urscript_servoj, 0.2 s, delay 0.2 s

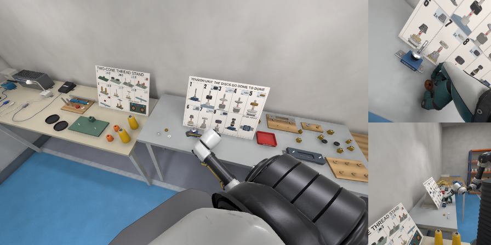R joints -13 17 108 -13 -71 56, 356 -381 -5, 1 0 -100, 69 -72 1, 24, tips 17 20 106, 17 74 107, 7 44 74, -10 40 66, -21 39 60. Torso joints 440. Base. Head -32 50. Camera 54 -44 688, 54 -34 -77, -53 -85 0
servoj([-0.2333, 0.3020, 1.8843, -0.2323, -1.2365, 0.9694])
rq_move(191)
set_thumb([0.017, 0.020, 0.106])
set_index([0.017, 0.074, 0.107])
set_middle([0.007, 0.044, 0.074])
set_ring([-0.010, 0.040, 0.066])
set_little([-0.021, 0.039, 0.060])
set_torso([0.440])
set_base([0.000, 0.000, 0.0000])
set_head([-0.5596, 0.8728])

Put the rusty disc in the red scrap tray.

servoj([-0.2334, 0.3007, 1.8769, -0.2311, -1.2329, 0.9686])
rq_move(208)
set_thumb([0.017, 0.024, 0.106])
set_index([0.017, 0.069, 0.108])
set_base([0.000, 0.000, 0.0003])
